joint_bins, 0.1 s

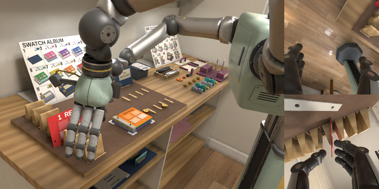R joints 84 32 -117 85 1 16 9, 646 36 113, 26 85 -46, -85 43 31, 19, tips 0 -22 144, 23 14 146, 0 14 146, -23 14 146. L joints -25 140 13 107 -54 36 -134, 495 403 269, 0 0 -100, 0 -100 0, 126, tips 0 76 145, 23 -74 147, 0 -74 147, -23 -74 147. Torso joints 733. Base. Camera 355 875 610, 8 -90 -43, -98 -16 14

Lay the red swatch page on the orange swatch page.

128 128 128 128 128 127 128 33 128 128 128 128 128 128 128 127 127 128 127 128 128 128 128 128 128 128 128 255 128 128 128 128 128 128 128 128 128 128 128 128 128 128 128 128
